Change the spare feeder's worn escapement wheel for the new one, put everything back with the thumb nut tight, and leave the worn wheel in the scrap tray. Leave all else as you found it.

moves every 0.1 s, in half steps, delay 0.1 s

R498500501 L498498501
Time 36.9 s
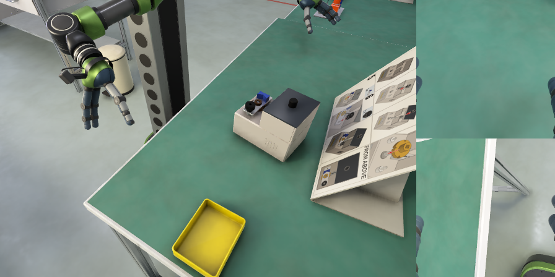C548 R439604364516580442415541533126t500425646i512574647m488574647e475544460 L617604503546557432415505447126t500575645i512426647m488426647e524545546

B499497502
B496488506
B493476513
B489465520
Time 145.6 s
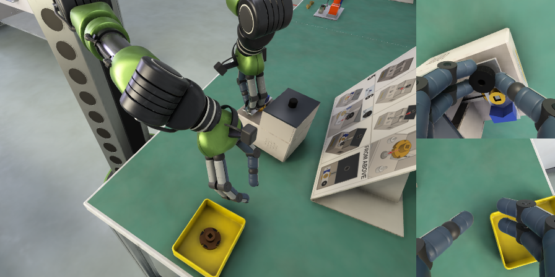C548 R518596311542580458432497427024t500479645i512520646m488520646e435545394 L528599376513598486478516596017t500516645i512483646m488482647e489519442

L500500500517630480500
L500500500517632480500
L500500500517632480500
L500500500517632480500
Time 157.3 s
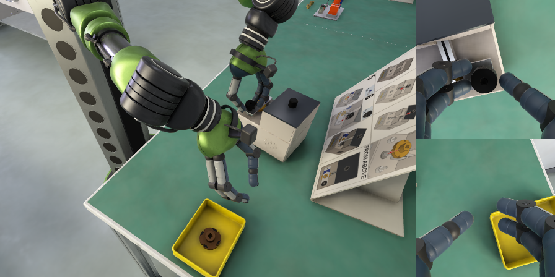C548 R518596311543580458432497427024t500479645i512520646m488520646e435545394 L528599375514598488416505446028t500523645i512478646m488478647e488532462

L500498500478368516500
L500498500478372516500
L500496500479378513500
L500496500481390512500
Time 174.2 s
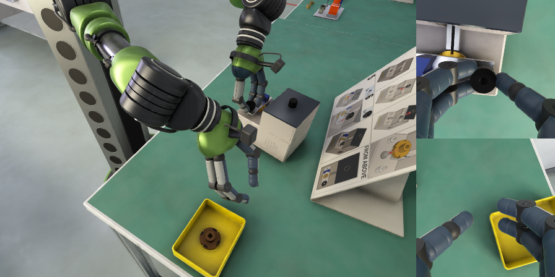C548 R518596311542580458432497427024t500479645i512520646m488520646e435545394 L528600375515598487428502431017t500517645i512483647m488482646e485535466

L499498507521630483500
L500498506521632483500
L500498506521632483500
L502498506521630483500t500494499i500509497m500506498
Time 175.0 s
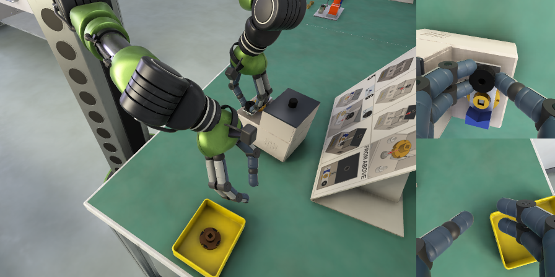C548 R518596311542580458432497427024t500479645i512520646m488520646e435545394 L528600376513598486433519571017t500516644i512482647m488482647e492520445

L502498504519630479500
L502498504519632479500
L503498501519632479500
L501498502519632479500
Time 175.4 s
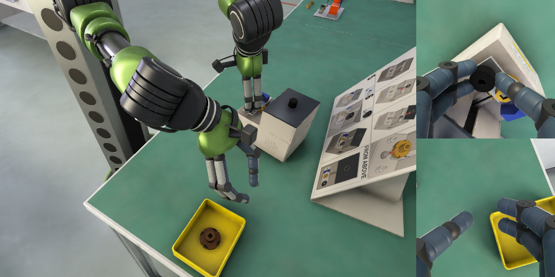C548 R518596311542580458432497427024t500479645i512520646m488520646e435545394 L528599376513598486503513599017t500517645i512483647m488482647e487520443

L501500502517630480500
L501500502517630480500
L501500502517632480500i500506498
L501500502517632478500
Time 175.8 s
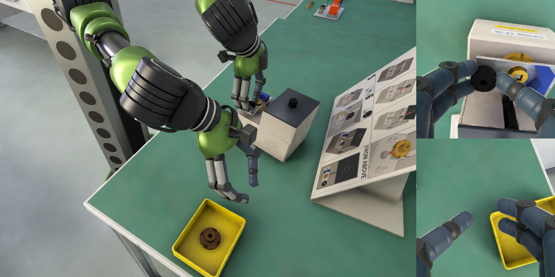C548 R518596311543580458432497427024t500479645i512520646m488520646e435545394 L529599376512598487572500569017t500518645i512484646m488483646e480528451

L501500502517632478500
L500500500517632478500
L500498500516630480500
L498498501516628480500
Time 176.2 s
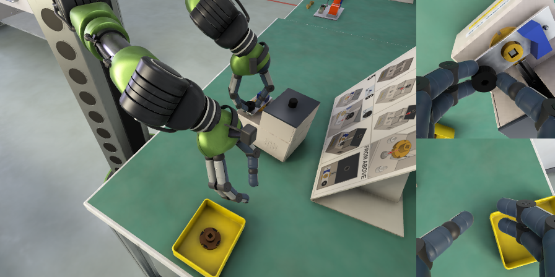C548 R518596311543580458432497427024t500479645i512520646m488520646e435545394 L529599375513598488599487498017t500519646i512484646m488484646e475536463

L500498500512608482500
L501498502505568487500t500490496i500504499m500502499
hold
L501498502
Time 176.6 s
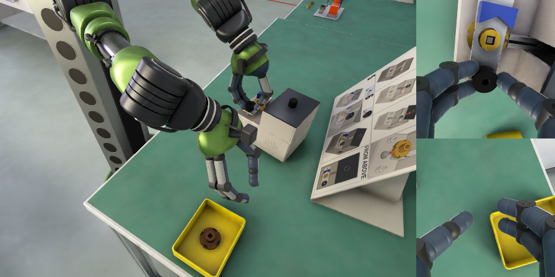C548 R518596311542580458432497427024t500479645i512520646m488520646e435545394 L529599375514598488576482438018t500519646i512484646m488484645e474540472

L501498502497502499500
hold
hold
hold
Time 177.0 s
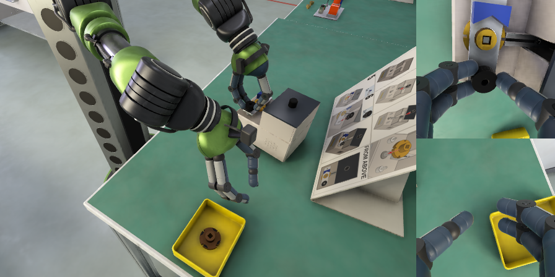C548 R518596311543580458432497427024t500479645i512520646m488520646e435545394 L529599375514598487574481435018t500518646i512484646m488483645e474540473

L499498503498486501500t500495498i500503499m500502500
L499496503495466504500t500499500i500501500m500501500
L499498503490430508500t500501500i500499500m500499500
L500498504486400512500t500502500i500497500m500497500
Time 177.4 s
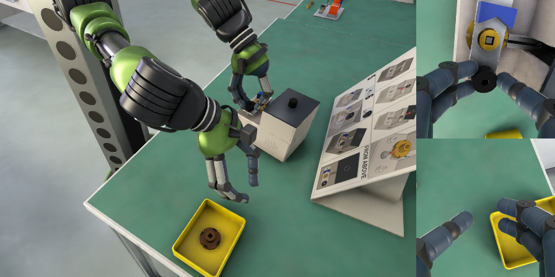C548 R518596311542580458432497427024t500479645i512520646m488520646e435545394 L529599375513598488581482444019t500519646i512484646m488483645e474540472

L499498503482378514500t500503500i500496500m500497500
L501498502480370515500
L499496503482368514500
L497498503483368516500t500502499i500498500
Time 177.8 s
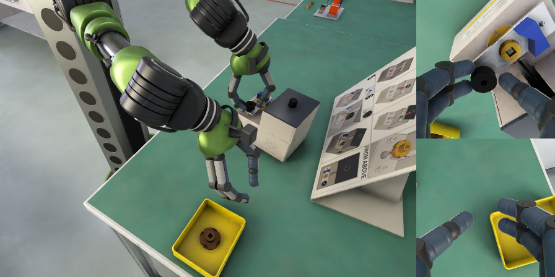C548 R518596311542580458432497427024t500479645i512520646m488520646e435545394 L529600375513598486599488511025t500522646i512480646m488480645e475536464

L497496503483370516500m500500501
L497498503484370518500m500499501
L498498505482370519500i500499501
L498498505483368520500
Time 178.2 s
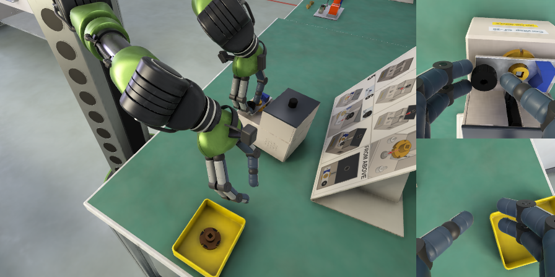C548 R518596311542580458432497427024t500479645i512520646m488520646e435545394 L529600375515598486563502577028t500524645i512479646m488479646e480528451

L496498506483370520500
L495498504483370520500t500500501
L495496504482370519500
L496496502482368519500m500499500
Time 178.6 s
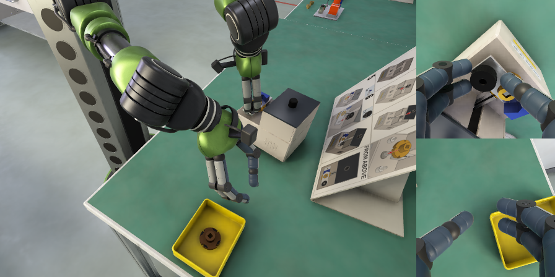C548 R518596311542580458432497427024t500479645i512520646m488520646e435545394 L529600376515598486491515598029t500524646i512478647m488479646e487520443

L496498502482370519500
L496498502480370519500
L496498502480370519500
L496498502478370520500
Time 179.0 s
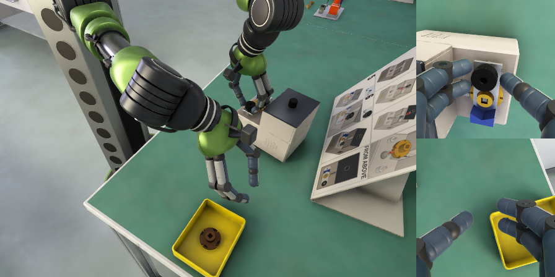C548 R518596311543580458432497427024t500479645i512520646m488520646e435545394 L528599375516598488424520561029t500523646i512478647m488478646e492519444

L497498499478368520500
L498498501477368518500
L497498499479368517500
L498498501479370517500
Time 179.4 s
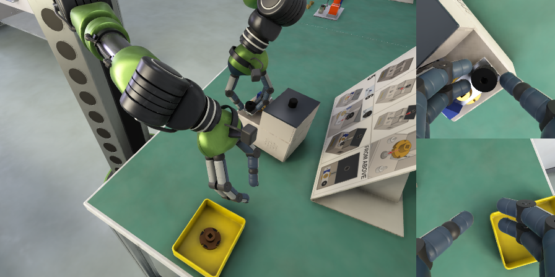C548 R518596311543580458432497427024t500479645i512520646m488520646e435545394 L528599375515598488402513488029t500523646i512478647m488478646e492527455

L498498501479370517500
L500498500478370516500
L501498502478368516500
L500498500478370516500
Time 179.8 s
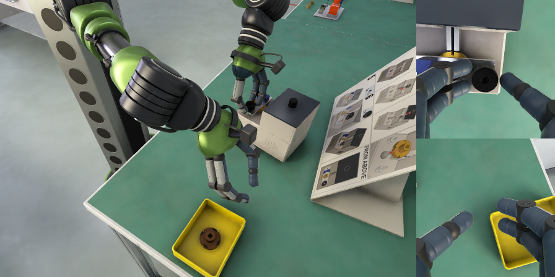C548 R518596311543580458432497427024t500479645i512520646m488520646e435545394 L528599375514598489438500421029t500523646i512478647m488478646e485535466

L500498500478376514500
L500498500479384513500
L500496500484412509500
L500496500491448504500
